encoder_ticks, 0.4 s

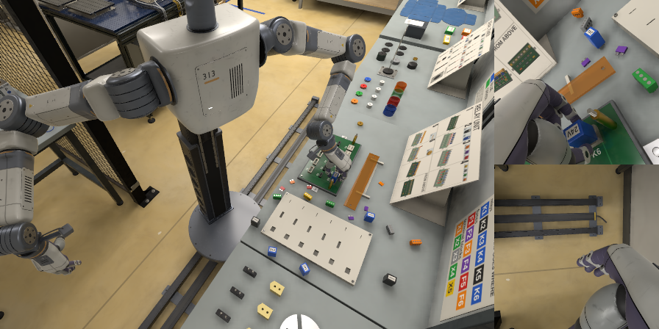R joints 107 134 -129 102 71 -76 -5, 62 -582 102, -66 24 -71, 67 -24 -71, 96, tips 15 -12 123, 21 106 124, 4 106 125, -13 107 122, -28 104 102. L joints 29 69 -83 123 -1 -67 104, 374 320 46, 1 3 -100, -94 -35 -2, 15, tips 15 -26 124, 15 -66 125, 7 -45 63, -10 -43 56, -22 -42 51. Torso joints 820. Base. Camera 672 -330 910, -51 37 -78, 61 79 -2
3270,3578,582,3208,2855,1189,1997,96,15,-12,123,21,106,124,4,106,125,-13,107,122,-28,104,102,2380,2837,1103,3446,2033,1286,3228,15,15,-26,124,15,-66,125,7,-45,63,-10,-43,56,-22,-42,51,820,0,0,2048

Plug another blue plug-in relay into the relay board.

3270,3578,582,3207,2855,1189,1996,96,15,-12,123,21,106,124,4,106,125,-13,107,122,-28,104,102,2386,2847,1108,3469,2045,1275,3218,16,15,-26,124,15,-69,125,6,-44,71,-10,-41,63,-22,-39,58,821,0,0,2048
